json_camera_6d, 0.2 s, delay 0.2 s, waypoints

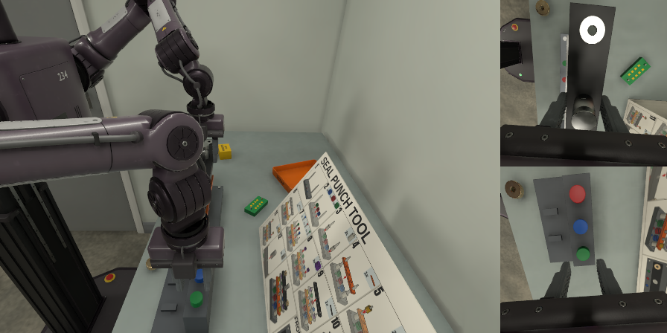R -101 210 451, -3 84 54, 100 1 5, 38. L -127 -25 700, -3 85 53, 100 1 4, 48. Base. Camera 1401, 3 -85 -53
{"right": {"position": [-0.101, 0.210, 0.451], "rotation": [-0.033, -0.537, 0.843, 0.999, 0.010, 0.045], "gripper": 0.038}, "left": {"position": [-0.127, -0.025, 0.700], "rotation": [-0.024, -0.533, 0.846, 0.999, 0.013, 0.037], "gripper": 0.048}, "base": [0.000, 0.000, 0.000]}

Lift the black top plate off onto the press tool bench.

{"right": {"position": [-0.102, 0.209, 0.451], "rotation": [-0.038, -0.540, 0.841, 0.999, 0.011, 0.053], "gripper": 0.038}, "left": {"position": [-0.088, -0.065, 0.763], "rotation": [-0.042, -0.533, 0.845, 0.999, 0.005, 0.052], "gripper": 0.038}, "base": [0.001, 0.000, 0.000]}
